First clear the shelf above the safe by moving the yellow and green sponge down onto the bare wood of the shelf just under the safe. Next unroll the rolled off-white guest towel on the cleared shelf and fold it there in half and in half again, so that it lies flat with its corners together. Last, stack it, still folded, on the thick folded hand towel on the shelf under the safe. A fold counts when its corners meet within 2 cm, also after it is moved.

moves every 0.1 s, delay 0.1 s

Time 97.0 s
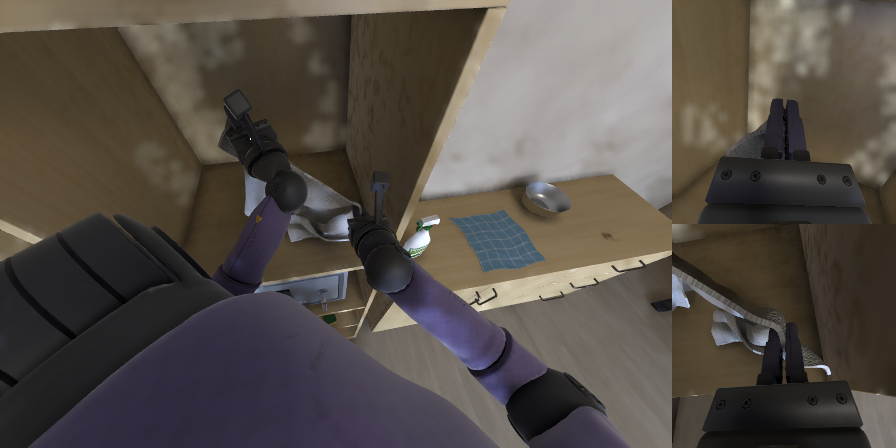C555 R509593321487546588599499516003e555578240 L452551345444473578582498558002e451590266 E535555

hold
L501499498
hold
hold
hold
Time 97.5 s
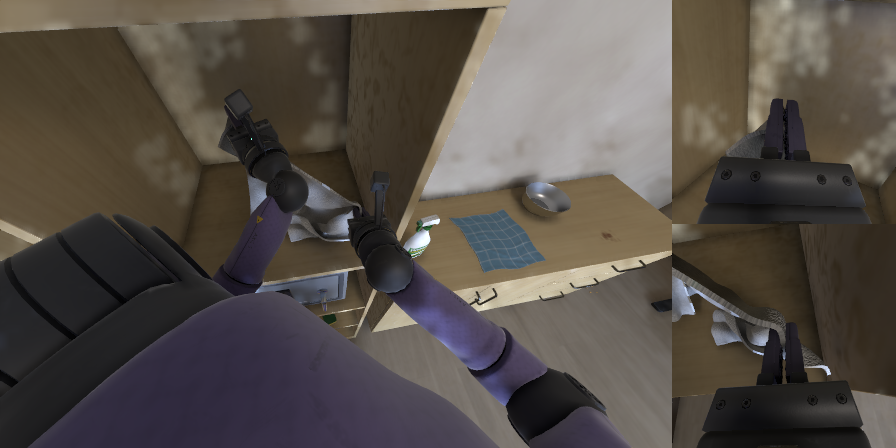C555 R509593321487546588599499516003e555578240 L452550345444473578582498558002e451590266 E535555

hold
hold
hold
hold
R500502498500500500500 L500500498
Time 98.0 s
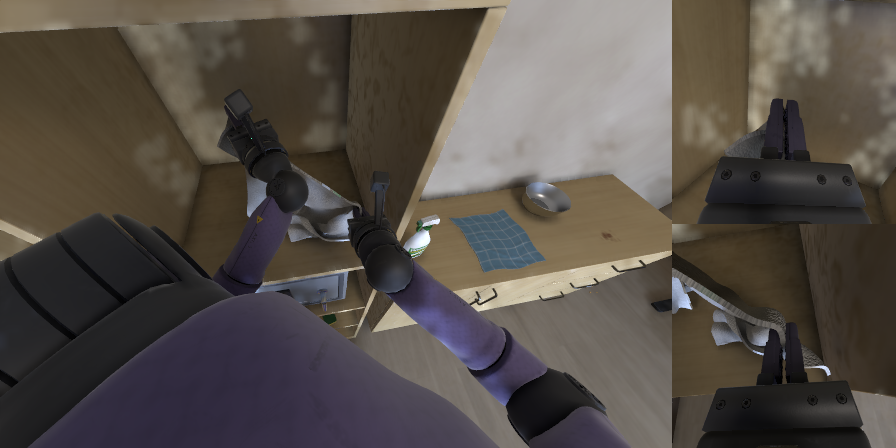C555 R509593321486546588599499516003e555578240 L452550345444473578582498558002e451590266 E535555

R497512498498497499500 L498505497501501501500
R493522498496493499500 L496511497501503502500
R491526497496492499500 L495513497501504502500
R490526496496492499500 L495513496501503501500
R489525496496492499500 L496513496500502500500
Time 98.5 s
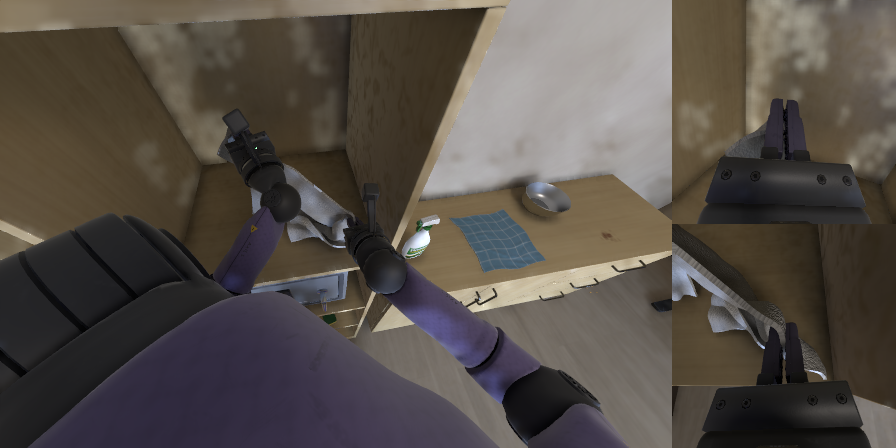C555 R506603321479551583597498526003e555578240 L450556344448471580584499554002e447589262 E535555

R488522496497492500500 L497512496500502499500
R487520496498493500500 L497511496499501498500
R485519496499493500500 L497511495498500498500
R483518495499493500500 L497511494498500498500
R483517495499493500500 L497511494498500497500
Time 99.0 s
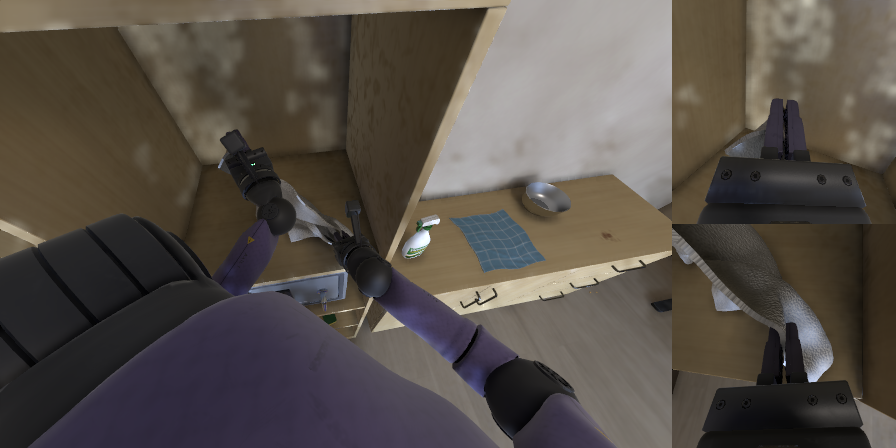C555 R498616320468555577592499539003e551578242 L449563343449474582585498552002e445589257 E535555

R483517495500493501500 L497511494498500497500
R485516496500494501500 L497511495498500497500
R491509496500496500500 L498506496
R498502497
L501499498
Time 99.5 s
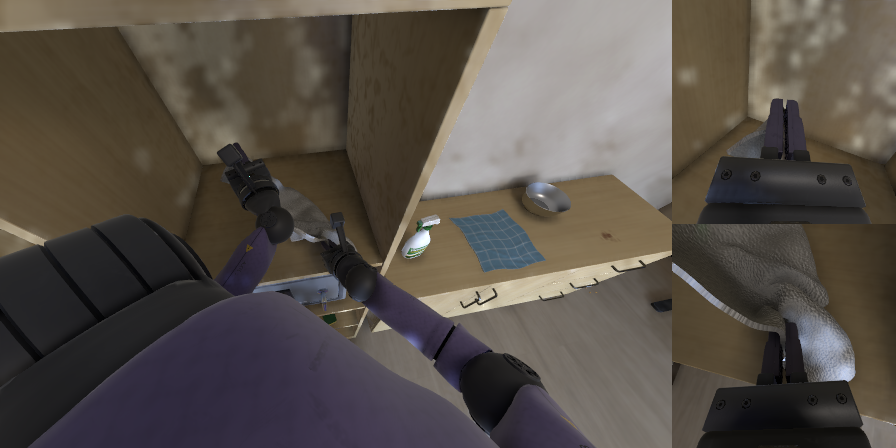C555 R491623319460555574588499548003e545579244 L447568341448479583585496552002e445589253 E535555

hold
hold
hold
hold
hold
hold
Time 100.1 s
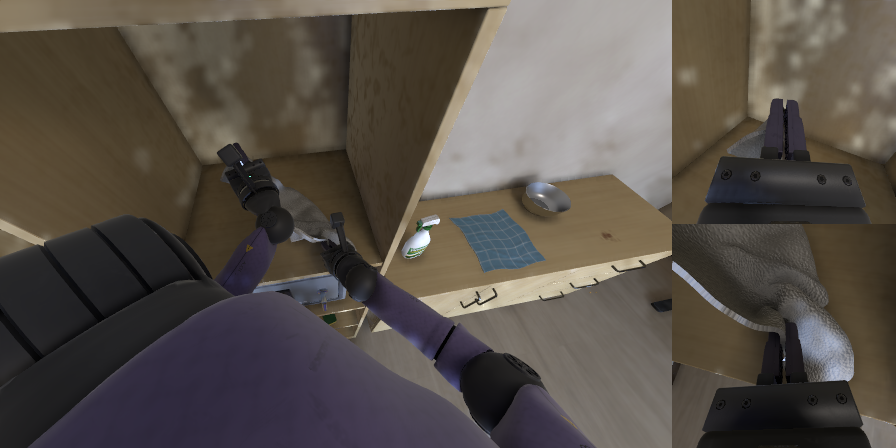C555 R491623319460555574588500548003e545579244 L447568341448479583585496552002e445589253 E535555

hold
hold
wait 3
R500499497500500500516
R501497495500500500522
R505492489
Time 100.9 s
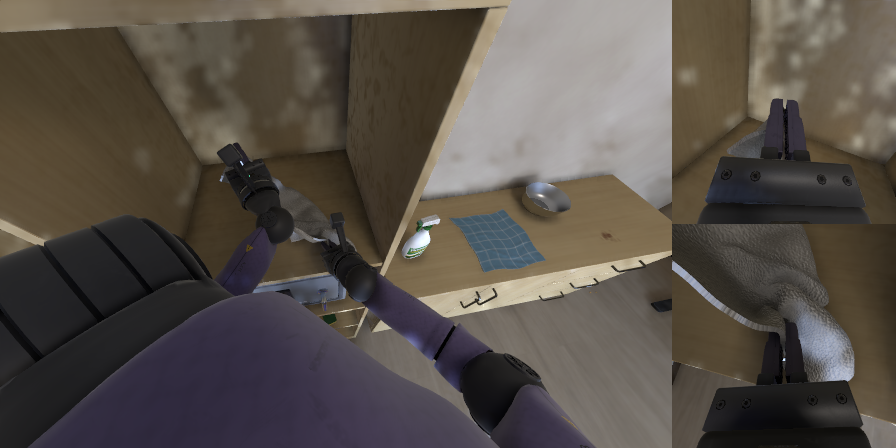C555 R491623319461555574588500547004e545579244 L447568341448479583585496552002e445589253 E535555

R509487484499500500523
R515486483496501498500e520496495
R520487485493503496511
R523488487489504495500
R523490489487504494500
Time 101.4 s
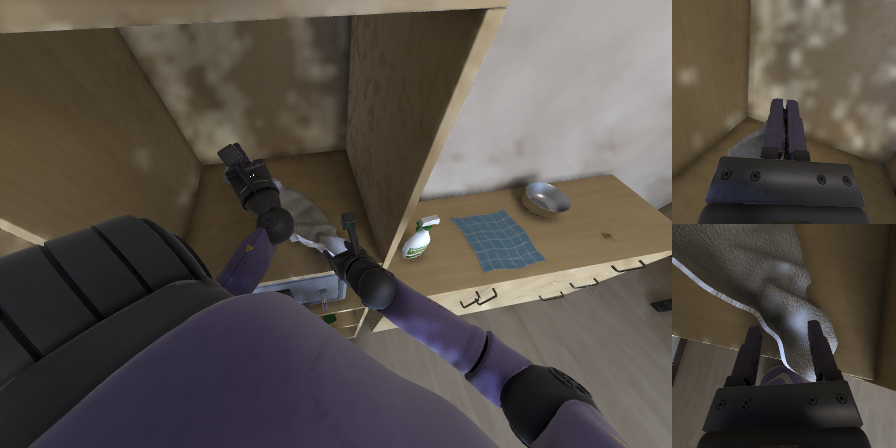C555 R498617312465562570589500545044e555578241 L447568341448478583585496552002e445589254 E535555

R515494492491503496500
hold
hold
hold
hold
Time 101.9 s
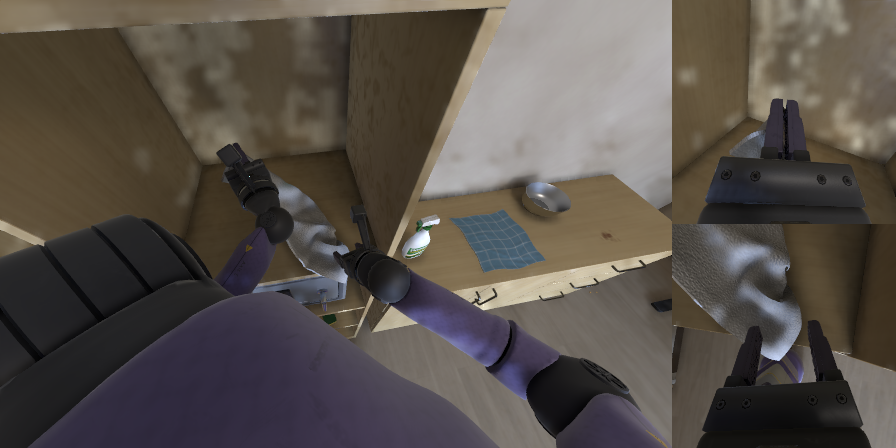C555 R503615309470571564591500542044e560573243 L447568341448479583585496552002e445589253 E535555

R501499498
hold
hold
hold
hold
hold
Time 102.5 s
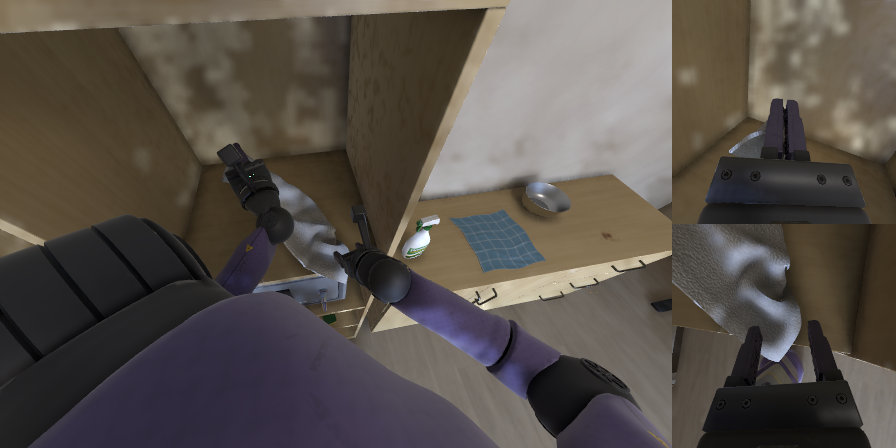C555 R504615310470571564591500542044e560573243 L447568341448479583585496552002e445589253 E535555

hold
hold
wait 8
R500498498500504500500 L502494505499502500500
R500496497501507500500 L503489511497503500500
R500496497501508500500 L502486513497503499500
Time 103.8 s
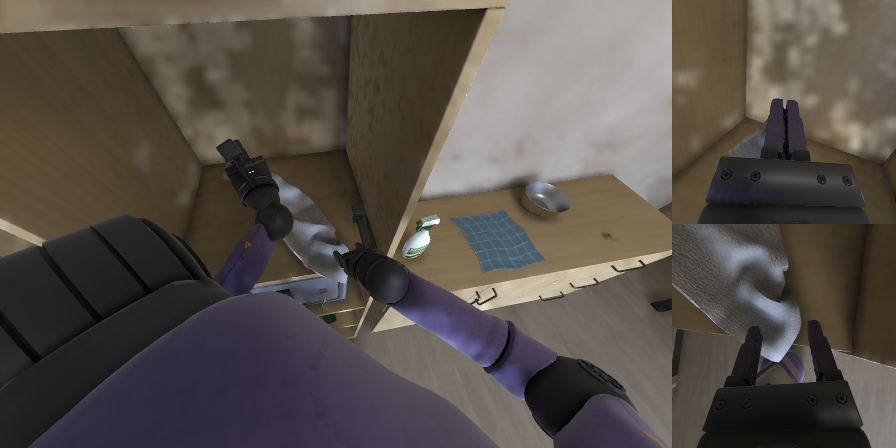C555 R503614310473571565592500538044e559574243 L447567344449480584586497551002e445589255 E535555

R500496497501509500500 L502486513498503499500
R500496497501509500500 L503487513497503500500
R500496497501509500500 L503487513497503500500
R499496497501508500500 L503486513497503500500
R500495497502508500500 L503486513497503500500
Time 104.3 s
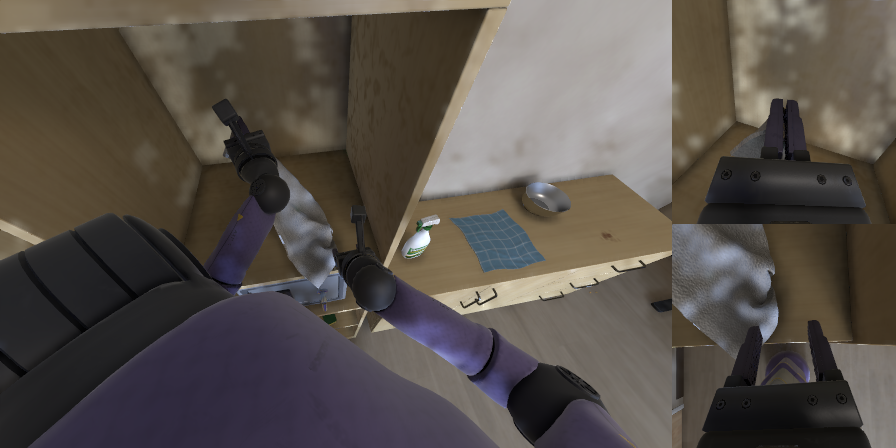C555 R503613309484570570598500522044e556577241 L449560352454485587588499547002e445588264 E535555

R500495496502509500500 L503487512498503500500
R500496496501508500500 L502488511498502500500
R500498497500505500500 L501492506
L501496500
R501499498 L501498497500501500500
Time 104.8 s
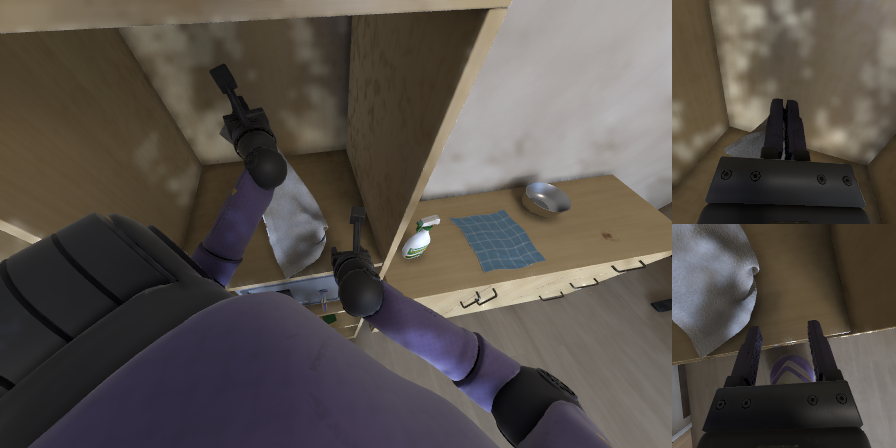C555 R503611308493569573600500510044e552579240 L450554359457489589590501544002e444585273 E535555

L501499497
hold
hold
hold
hold
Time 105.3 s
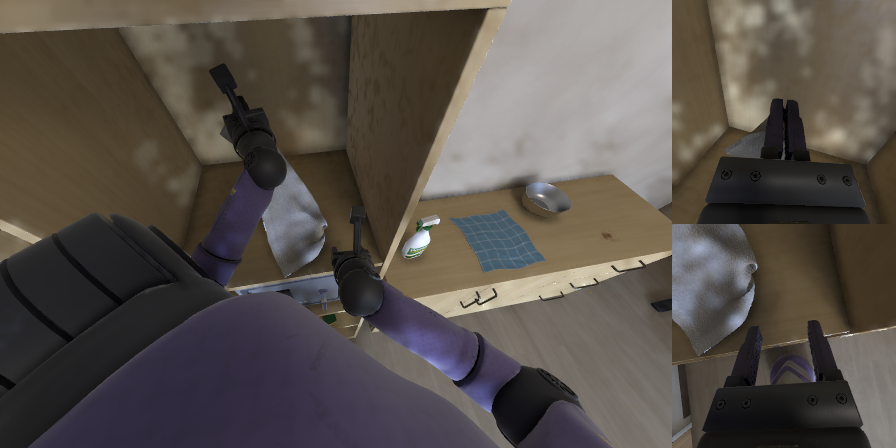C555 R503611308493569573600500510044e552579240 L450554359457489590590501543002e444585273 E535555

hold
hold
hold
hold
hold
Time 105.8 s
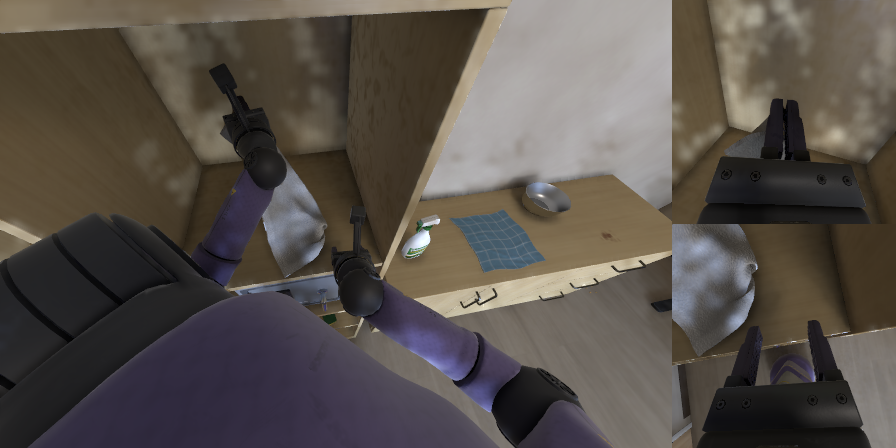C555 R503611308493569573600500510044e552579240 L450554359457489590590501543002e444585273 E535555

hold
hold
hold
hold
hold
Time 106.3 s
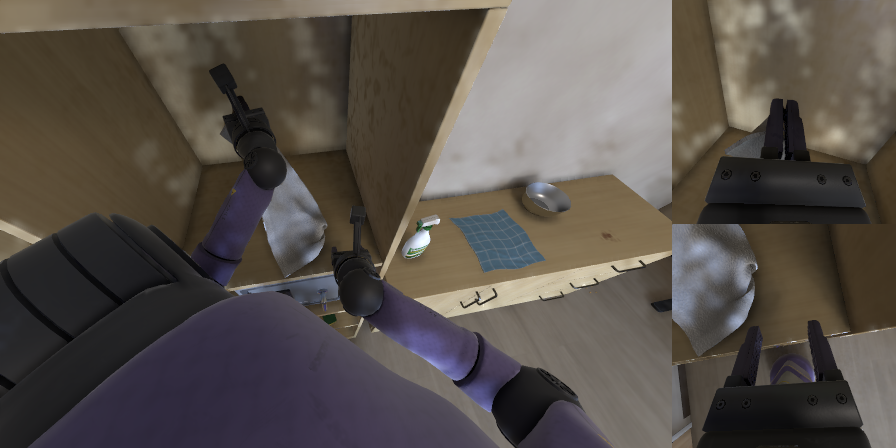C555 R503611308493569572600500510044e552579240 L450554359457489590590501543002e444585273 E535555

hold
hold
hold
hold
hold
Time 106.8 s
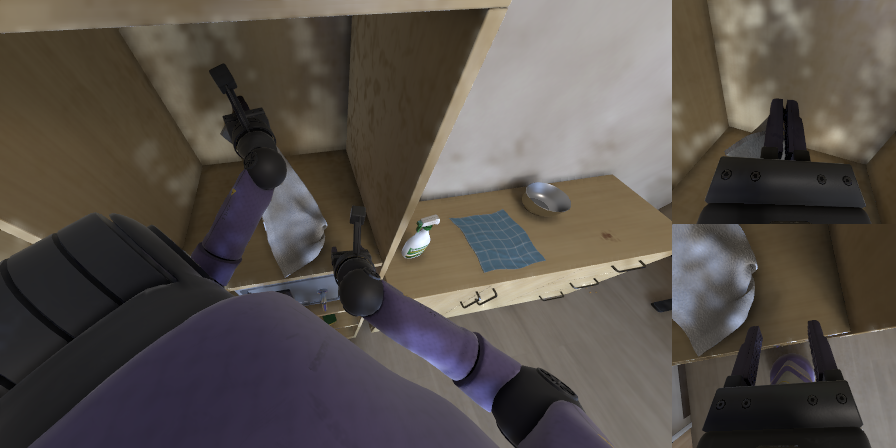C555 R503611308493569573600500510044e552579240 L450554359457489590590501543002e444585273 E535555

hold
hold
hold
hold
hold
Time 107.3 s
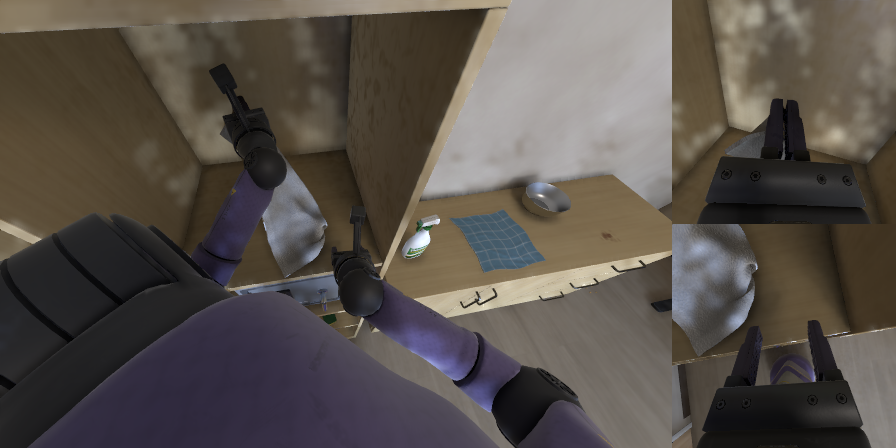C555 R503611308493569572600500510044e552579240 L450554359457489590590501543002e444585273 E535555

hold
hold
hold
hold
hold
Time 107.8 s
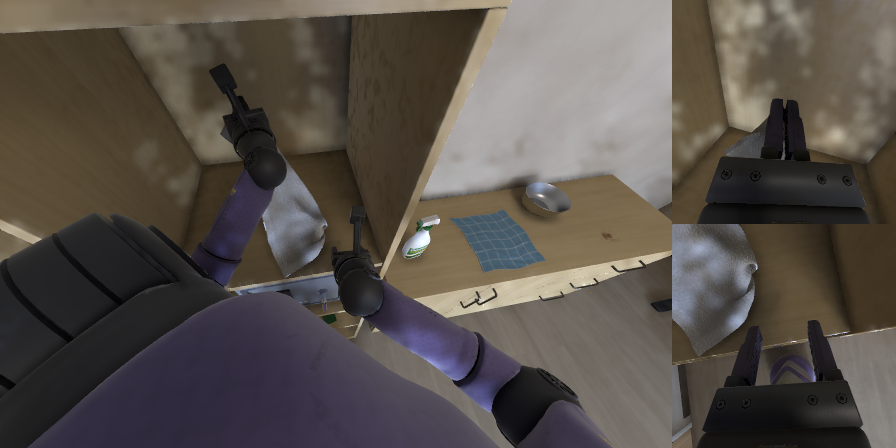C555 R503611308493569572600500510044e552579240 L450554359457489590590501543002e444585273 E535555

hold
hold
hold
hold
hold
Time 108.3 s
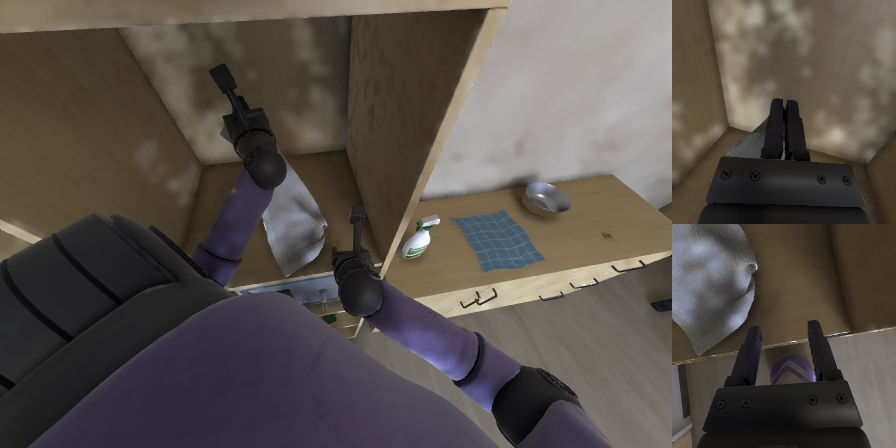C555 R503611308493569572600500510044e552579240 L450554359457489590590501543002e444585273 E535555

hold
hold
hold
hold
hold
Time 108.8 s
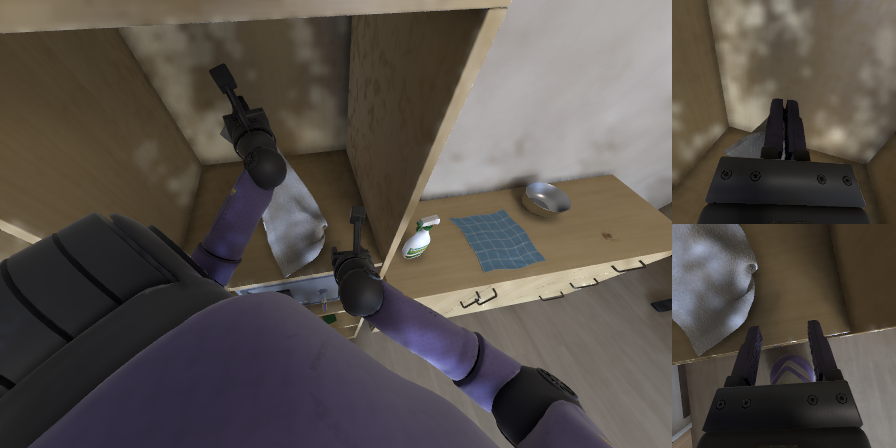C555 R503611308493569572600500510044e552579240 L450554359457489590590501543002e444585273 E535555

hold
hold
hold
R486503497502492501500
R471507496504485501500
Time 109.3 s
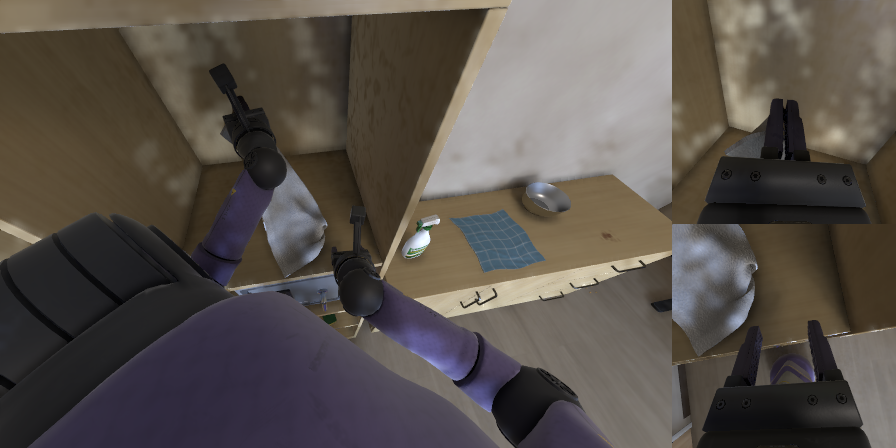C555 R503611308493569572600500510044e552579240 L450554359457489590590501543002e444585273 E535555

R467508496504482501500
R467507496504482502500
R467507495504482502500
R468508495504482502500
R471509496504483501500
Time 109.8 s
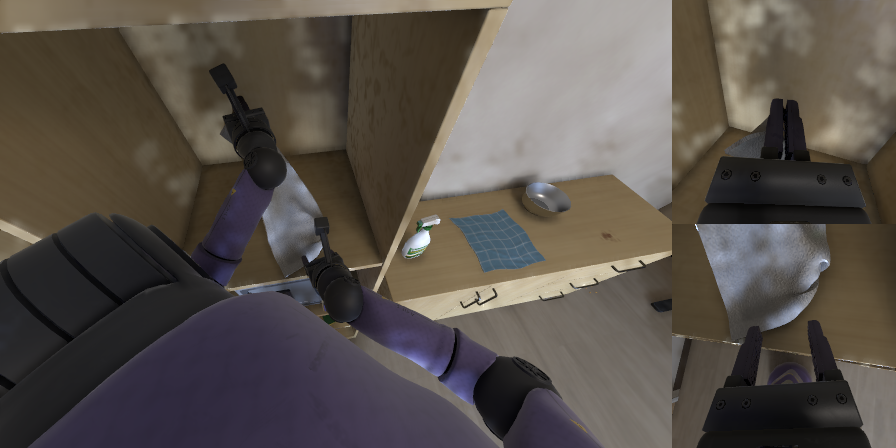C555 R484616307466562570590500543044e548579243 L450554359457489590590501543002e444585273 E535555

R475511497503486501500
R481514498501490501500
R486516500499493500500
R490518502499496499500
R494518502499498499500
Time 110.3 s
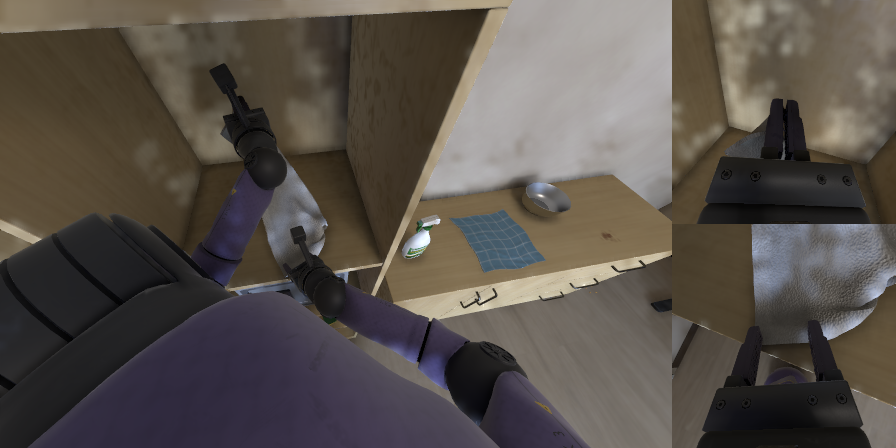C555 R473624307452560564579500561044e541578246 L450554359457489590590501543002e444585273 E535555

R497510500499498499500
R500502499
hold
hold
hold
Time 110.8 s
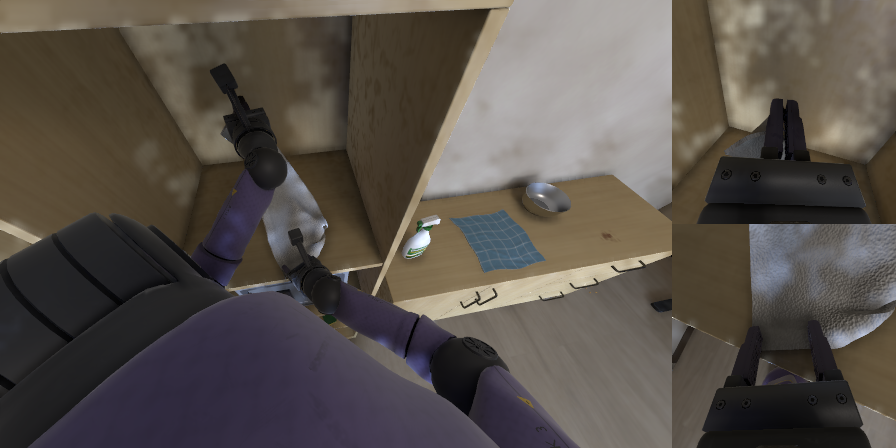C555 R471628308451561562578500562044e536577247 L450554358457489590590501543002e444585273 E535555

hold
hold
hold
R500500497
R500501497500500500492
hold
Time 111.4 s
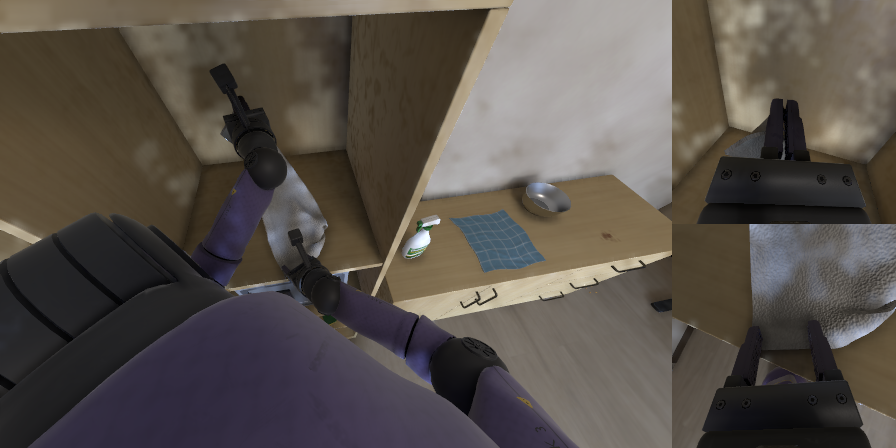C555 R471629308451561562578500562044e536578247 L450554359457489590590501543002e444585273 E535555

R501500498
R501500498
R501501498500500500490
R500501498500500500490
R500501497500500500503
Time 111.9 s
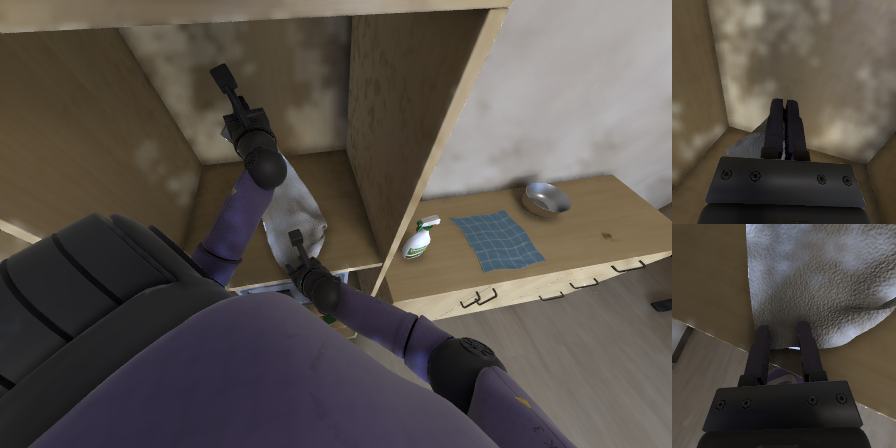C555 R471629308451562562578500562026e536578247 L450554359457489590590501543002e444585273 E535555

R500502497
R501502498500500500493
R501501498500500500490
R501501498500501500490
hold
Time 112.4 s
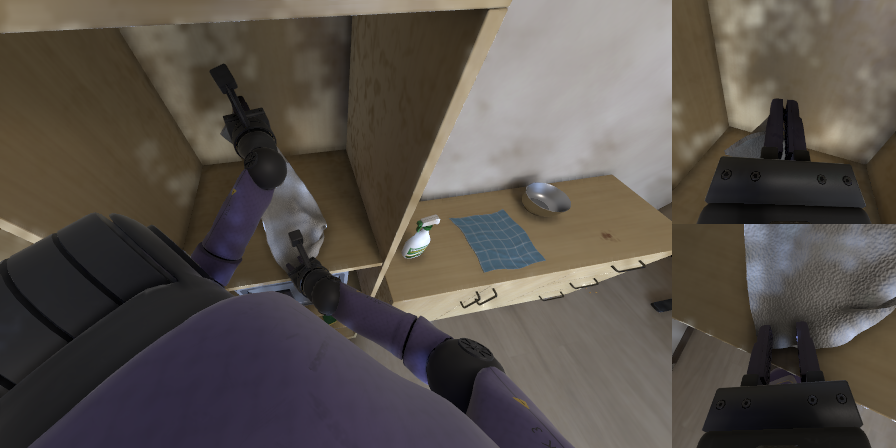C555 R471630309451561562578500562019e535578247 L450554359457489590590501543002e444585273 E535555

R501502498500500499493
hold
R501501497
hold
R500501497499500500495
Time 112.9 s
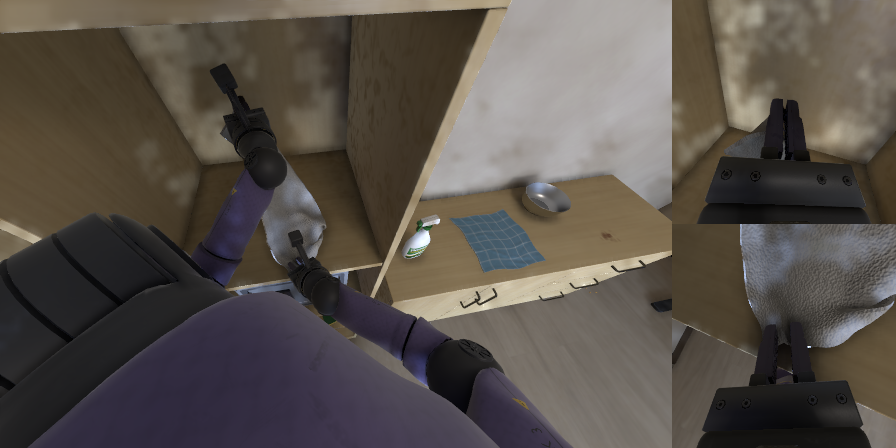C555 R471630309451561562578499562012e535578247 L450555359457489590590501543002e444585273 E535555

hold
R501501498
hold
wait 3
R501502498
hold
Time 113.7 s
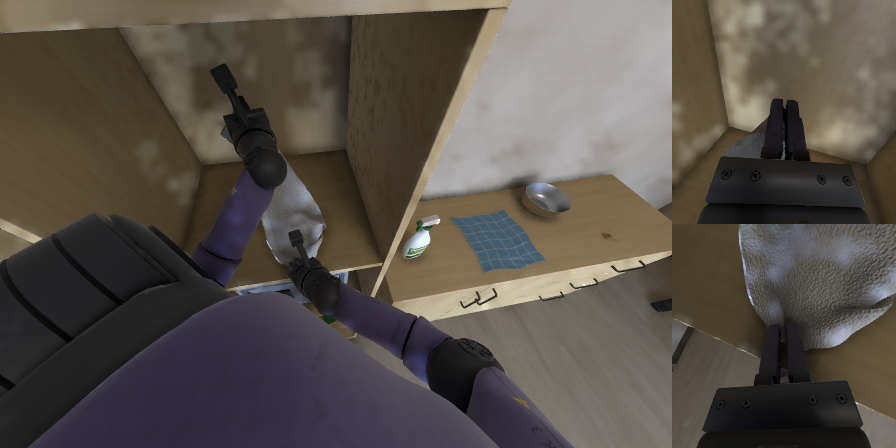C555 R471630309451561562578500562006e535578247 L450554359457489590590501543002e444585273 E535555

R501501498
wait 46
R501499498
R501500498
R501500497
R501498497
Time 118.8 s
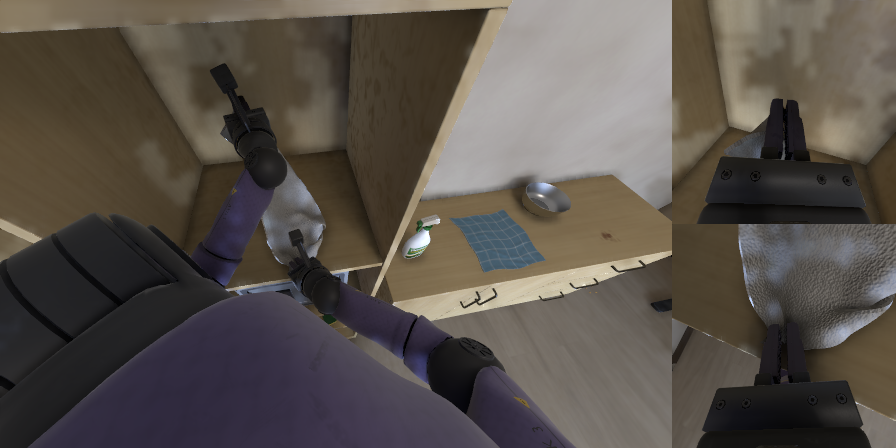C555 R471629309451561562578500562006e535578247 L450554359457489590590501543002e444585273 E535555

hold
hold
hold
hold
hold
hold
R501500497
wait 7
R500499498
hold
R501498497
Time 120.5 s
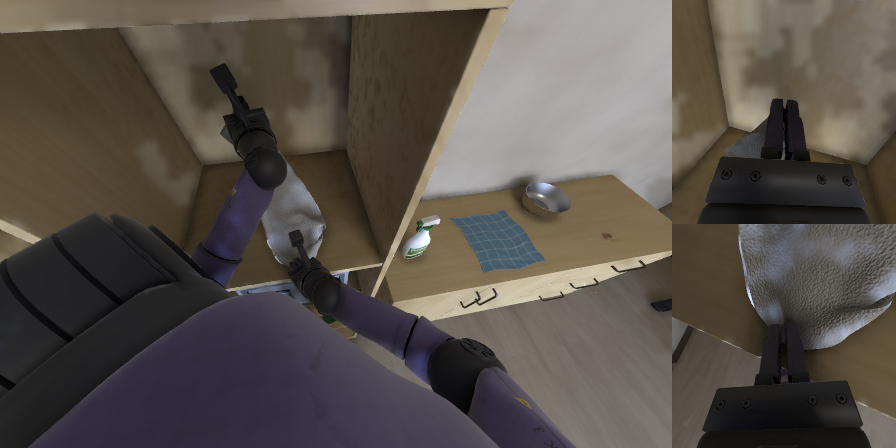C555 R472629308451561562578500562006e536578247 L450554359457489590590501543002e444585273 E535555

hold
R500498498500500500495
hold
R500498498
hold
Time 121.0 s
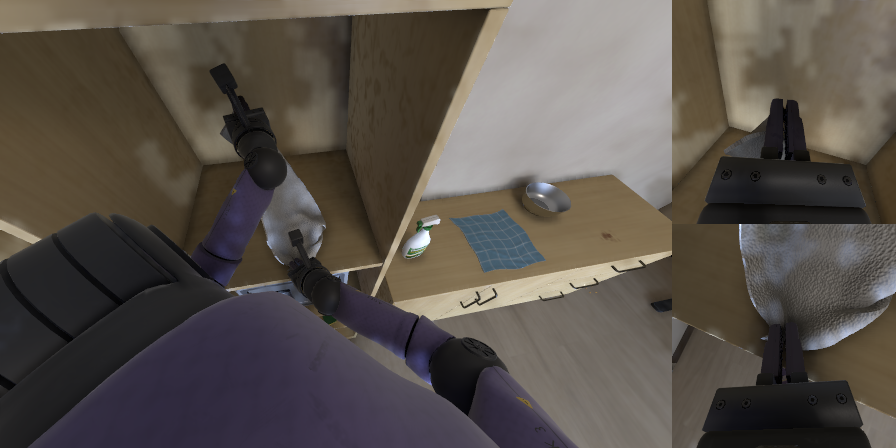C555 R472629308451562562578500562004e536578247 L450554359457489590590501543002e444585273 E535555

hold
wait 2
R505483499503504503500 L496499494500499500500
R511467501505507506500 L493498490
R514462502505508507500 L491498487501498501500
R515461502506509507500 L489499487501498502500
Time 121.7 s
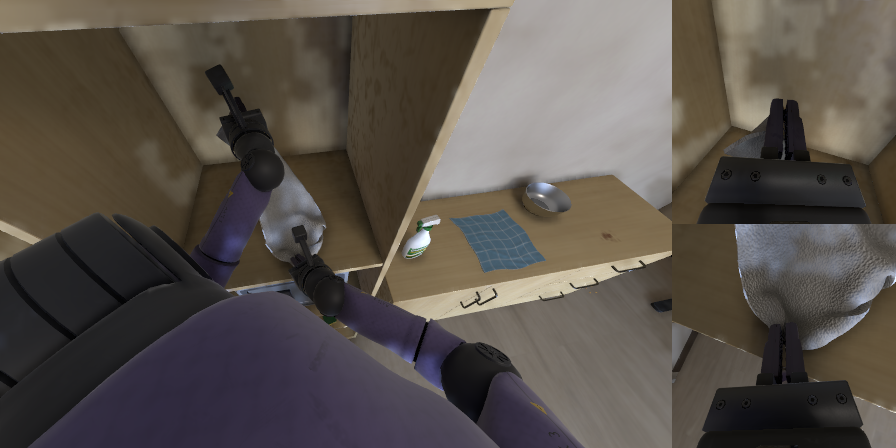C555 R474622309452557566581501558003e541578245 L448554357457489589590501544002e443585271 E535555

R516461503507509506500 L487499487501498503500
R517460504507509504500 L484498486502498504500
R519459504507510503500 L481499485502498505500
R521458504507510502500e510499497 L480499484503498506500
R523458503507509502500 L480499483503498505500
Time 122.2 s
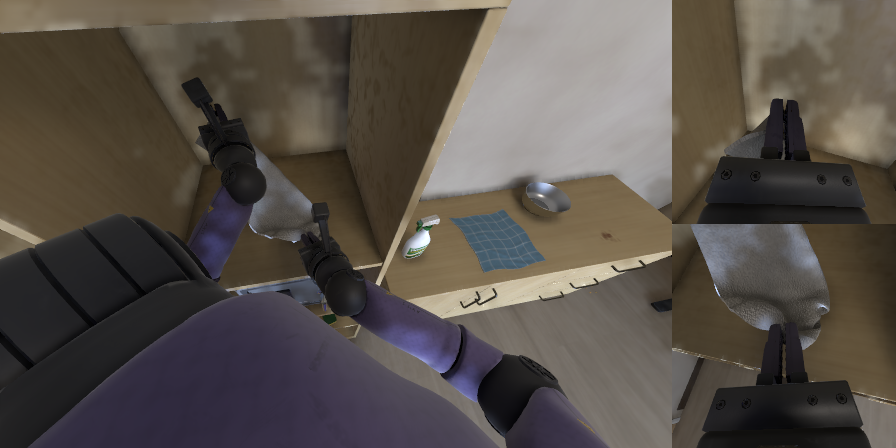C555 R483600312459545580590503544003e549578243 L440554350454484588588506547002e437585263 E535555

R524459503508509501500 L480499483502498505500
R524459503509509501500 L481499483502499505500
R524460503508508501500 L481499483502500504500
R525462503508508501500 L481499482502500504500
R524463503509508501500 L482499482502500504500
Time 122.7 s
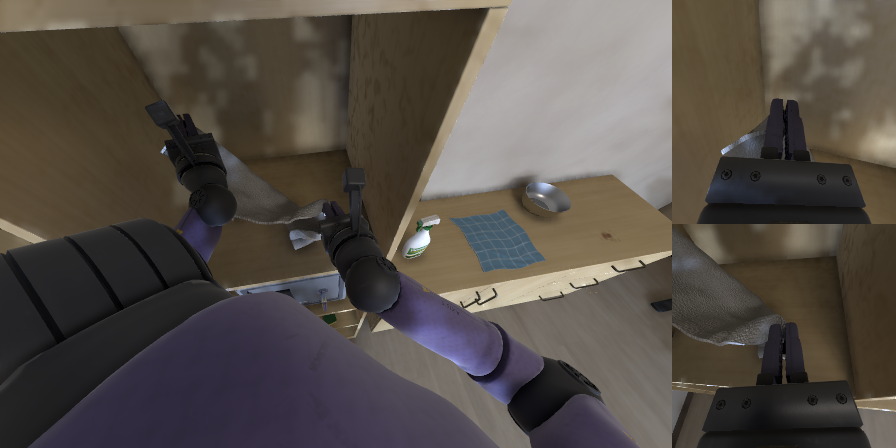C555 R496578314472532590596501529003e556575243 L429554342455476586587512549002e432582250 E535555

R525464502509507500500 L482499482502501503500
R525464502509507500500 L482499482502501502500
R525464502509507500500e507493502 L483499482502501502500
R524467501508506500500 L484500483502501502500
R515480500505504500500 L490500489
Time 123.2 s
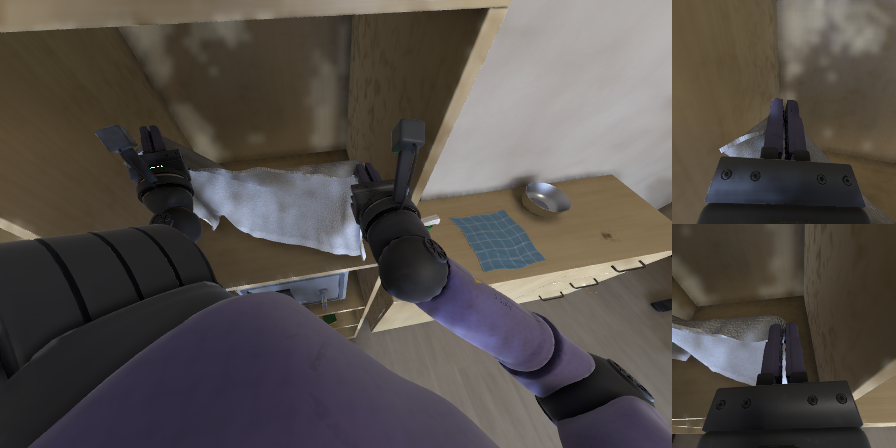C555 R510558317484516597599498516003e562571244 L419554333458471586587515547002e431578237 E535555

R505493499 L497499495500500501500
hold
hold
hold
hold
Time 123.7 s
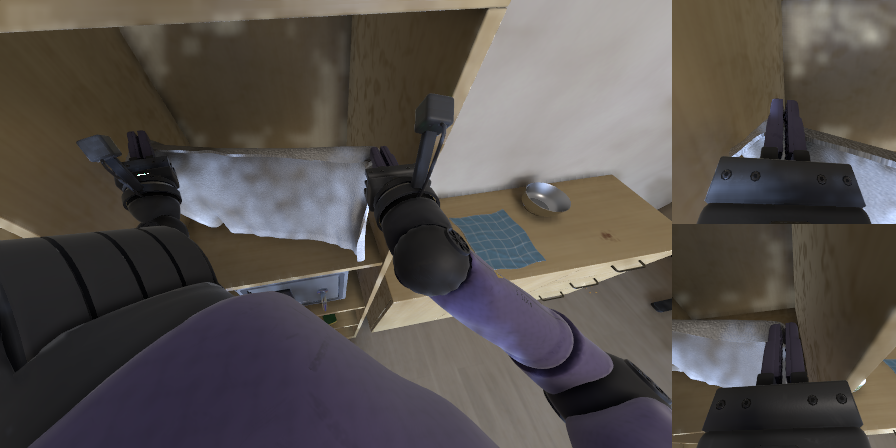C555 R513553318487512598599497513003e563569245 L416555331459470586587516547002e431577234 E535555

hold
L501498497
L501498498
hold
hold
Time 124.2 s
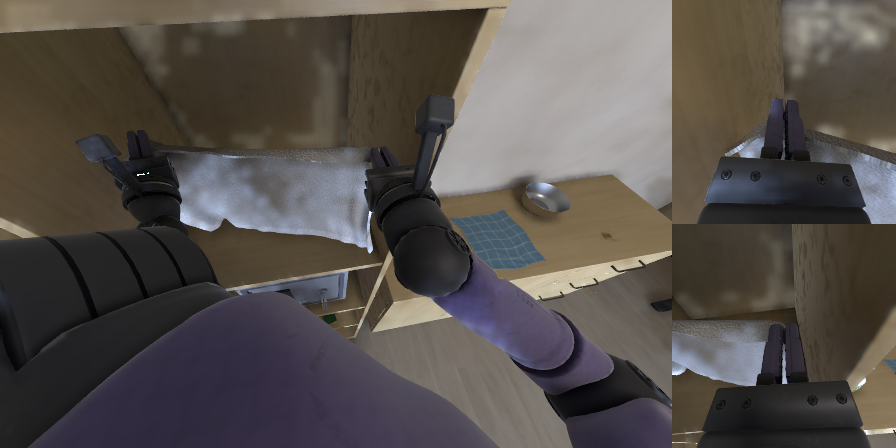C555 R513553318487512598599497513003e563569244 L416554331459470586587516547002e431577234 E535555

hold
hold
hold
hold
hold
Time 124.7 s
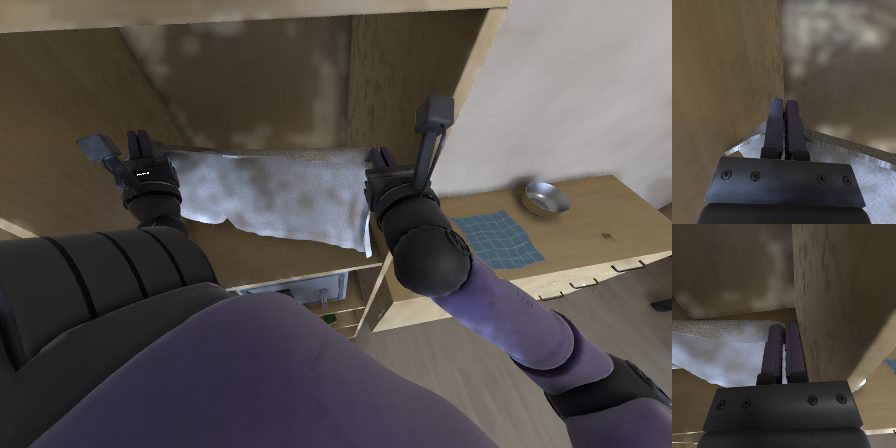C555 R513553318487512598599497513003e563569244 L416554331459470586587516547002e431577234 E535555

hold
hold
hold
hold
hold
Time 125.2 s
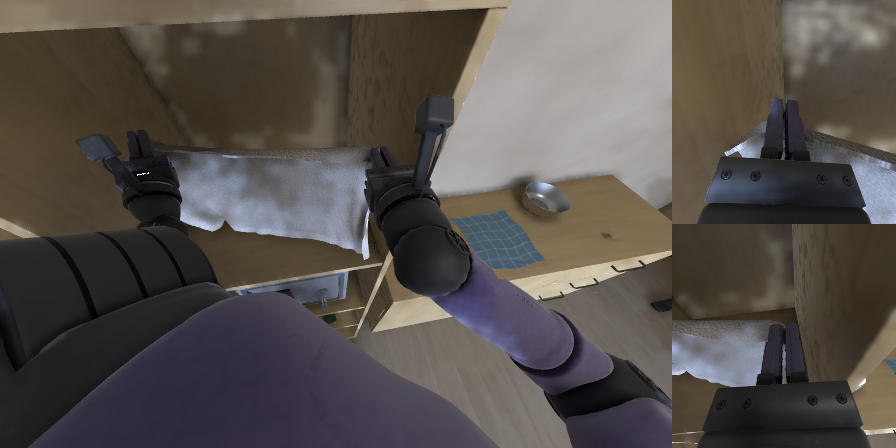C555 R513553318487512598599497513003e563569244 L416554331459470586587516547002e431577234 E535555

hold
hold
hold
hold
hold
